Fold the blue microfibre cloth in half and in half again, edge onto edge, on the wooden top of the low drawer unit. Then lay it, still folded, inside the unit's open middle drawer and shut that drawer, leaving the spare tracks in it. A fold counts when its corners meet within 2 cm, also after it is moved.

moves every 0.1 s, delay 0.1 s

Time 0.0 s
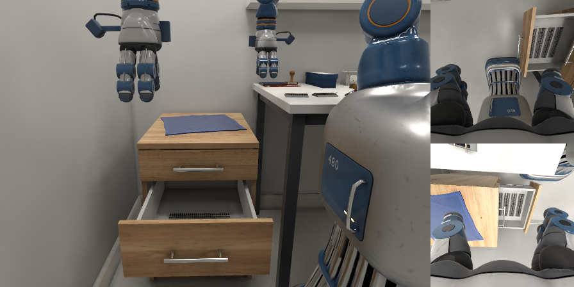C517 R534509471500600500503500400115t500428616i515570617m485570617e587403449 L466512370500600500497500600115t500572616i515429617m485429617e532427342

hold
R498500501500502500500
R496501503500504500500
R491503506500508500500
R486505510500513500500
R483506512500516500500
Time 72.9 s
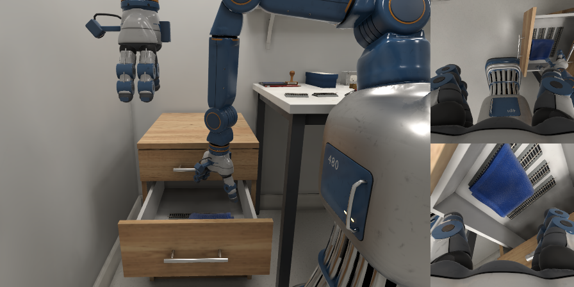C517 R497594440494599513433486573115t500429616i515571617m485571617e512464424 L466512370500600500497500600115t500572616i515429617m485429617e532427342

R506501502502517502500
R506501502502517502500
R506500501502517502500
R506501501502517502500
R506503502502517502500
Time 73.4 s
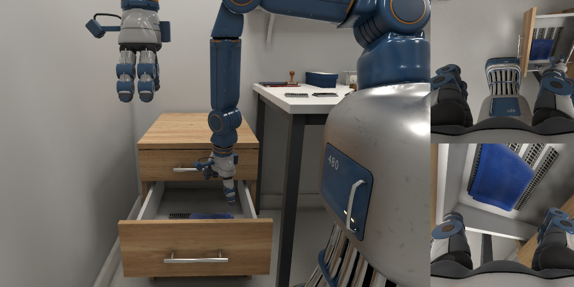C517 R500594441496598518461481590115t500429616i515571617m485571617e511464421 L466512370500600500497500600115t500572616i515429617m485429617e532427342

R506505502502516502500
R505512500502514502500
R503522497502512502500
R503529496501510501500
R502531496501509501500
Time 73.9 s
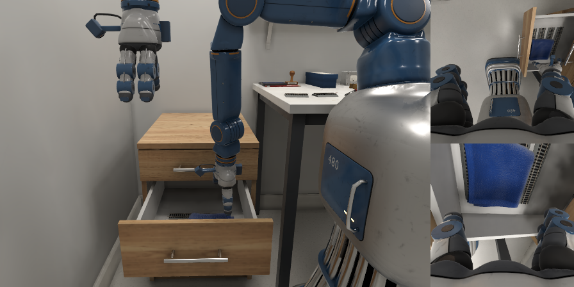C517 R503600441498597523486477596115t500429616i515571617m485571617e510471417 L466512370500600500497500600115t500572616i515429617m485429617e532427342

R502529496501507501500
R502526495500504501500
R501523496
R500521496
R500519497
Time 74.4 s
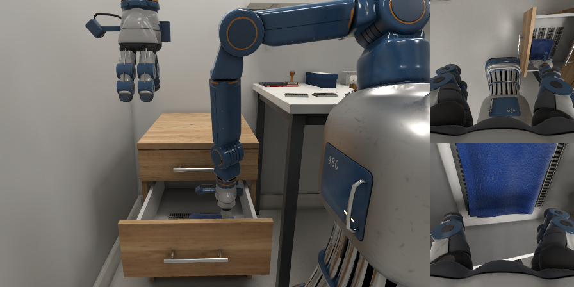C517 R504617439499597523497477597115t500429616i515571617m485571617e510487414 L466512370500600500497500600115t500572616i515429617m485429617e532427342

R500517498
R500516499
R500515500
R500512500
R500508500
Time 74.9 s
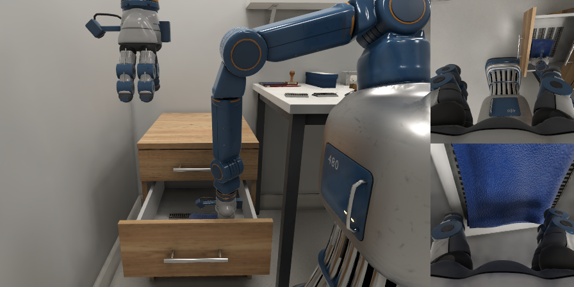C517 R504626438499597523497477597115t500429616i515571617m485571617e511497411 L466512370500600500497500600115t500572616i515429617m485429617e532427342

R500505500
hold
hold
hold
hold
R501500502
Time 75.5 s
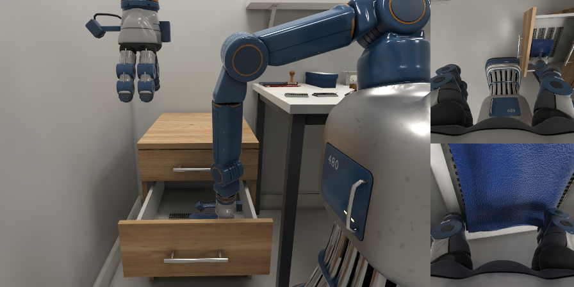C517 R504628438499597523497477597115t500429616i515571617m485571617e512500411 L466512370500600500497500600115t500572616i515429617m485429617e532427342

R502500504
R503500505
R504500506
R504500506
R502500504
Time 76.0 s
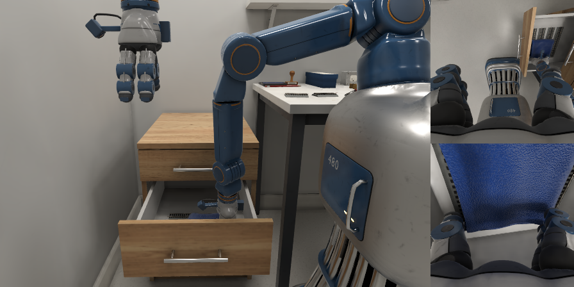C517 R505628441499597523497477597115t500428616i515571617m485571617e512499415 L466512370500600500497500600115t500572616i515429617m485429617e532427342

R501499502
R501499501
hold
R500500500
hold
hold
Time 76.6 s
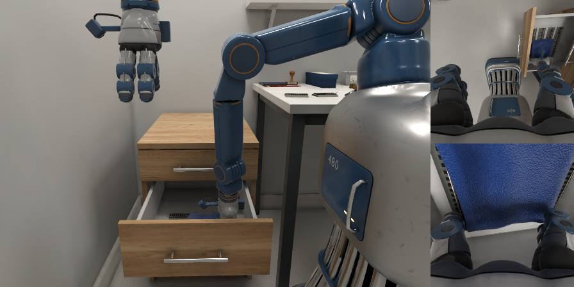C517 R505628441499597523497477597115t500428616i515571617m485571617e512499417 L466512370500600500497500600115t500572616i515429617m485429617e532427342

R500497498
R500493497
R499482496
R500471496
R500464497
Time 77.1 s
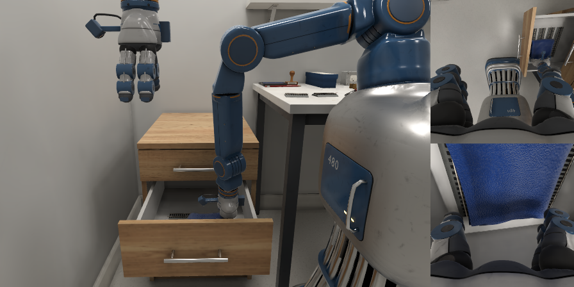C517 R505623440499597523497477597115t500429616i515571617m485571617e511495417 L466512370500600500497500600115t500572616i515429617m485429617e532427342

R501461498
R501460498
R501461498
R501468498
R500477499
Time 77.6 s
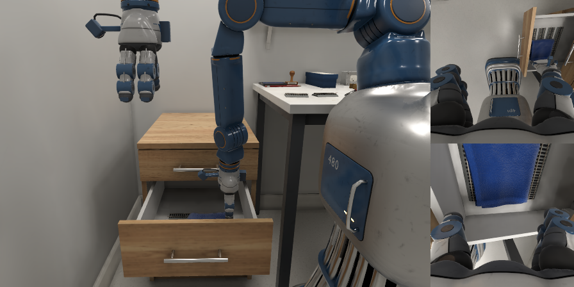C517 R505601439498597523497477597115t500429616i515571617m485571617e510474417 L466512370500600500497500600115t500572616i515429617m485429617e532427342

R500488500
hold
hold
hold
R500509500498499500500t500501500i500496500m500497500
R499520500494498499500t500505500i500494500m500495500
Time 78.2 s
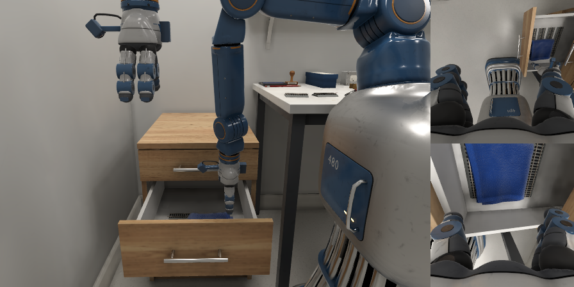C517 R505597438499597523497477597115t500429616i515571617m485571617e510468415 L466512370500600500497500600115t500572616i515429617m485429617e532427342

R499533501490497499500m500495500
R499540502487497499500t500504500i500496500m500496500
R499541502487497499500t500501500i500499500m500499500
R498538501489497500500t500505501i500495501m500496501
R499529500493498500500t500501500i500499500m500499500
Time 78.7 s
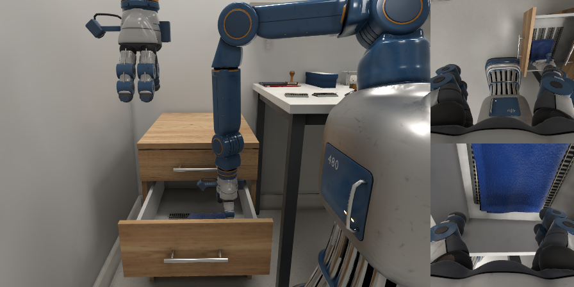C517 R505615439501600505492495600108t500434616i515564617m485564618e511484433 L466512370500600500497500600115t500572616i515429617m485429617e532427342

R500520500t500505501i500496501m500496501
R500516500t500500499i500501499m500500499
R500514501t500502500i500498500m500499500
R500511501t500498499i500502499m500501499
R500508500
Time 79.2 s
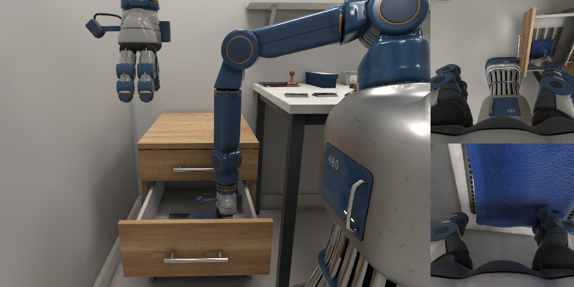C517 R505627439501600499490501599102t500437616i515561618m485562618e514496436 L466512370500600500497500600115t500572616i515429617m485429617e532427342

R500504500i500502500
hold
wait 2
R500500500
R500501500
R500502500
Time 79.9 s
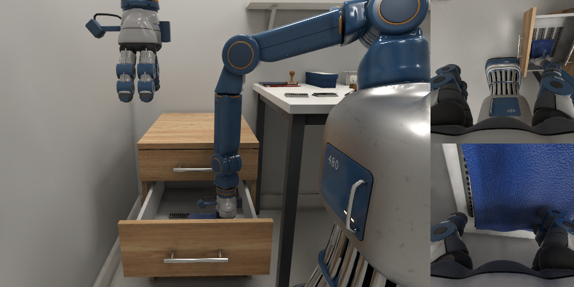C517 R505630439501600499490501599105t500436616i515563618m485563617e514499436 L466512370500600500497500600115t500572616i515429617m485429617e532427342

R500502500
hold
R500501500
hold
hold
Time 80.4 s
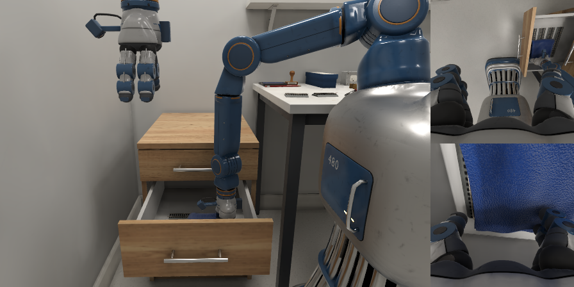C517 R504631439501600499490501599105t500436616i515563618m485563617e514500435 L466512370500600500497500600115t500572616i515429617m485429617e532427342

Ri501500499
hold
Rm500500501
R501502500503500501500
R501503500505499501500
R500502499504499500500
Ri500500501m499499500
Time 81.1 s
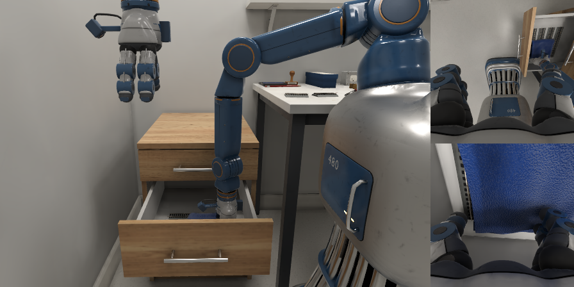C517 R505631439500600504489496599105t500436616i515563617m485564618e514500433 L466512370500600500497500600115t500572616i515429617m485429617e532427342

R500501500
Ri500500501
Rt500506501
Rt500510501
hold
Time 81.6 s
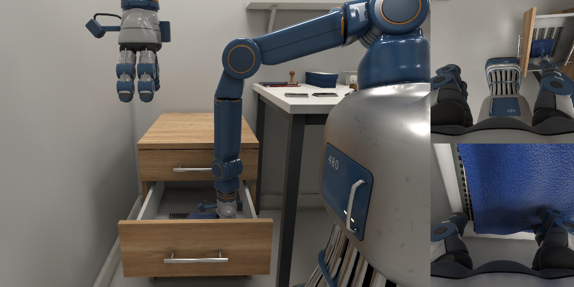C517 R505632439500600505489495599104t500436616i515563618m485563618e514501431 L466512370500600500497500600115t500572616i515429617m485429617e532427342

Rt500508500
Rt500507500
Rt500507499
hold
hold
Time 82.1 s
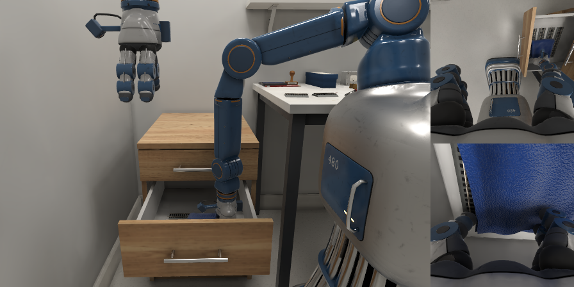C517 R505632439500600505489495599091t500450616i515563618m485563618e514501431 L466512370500600500497500600115t500572616i515429617m485429617e532427342

hold
hold
R500499500497501500500
R500497500494501500500
R500496501493500499500
R501497501493500499500
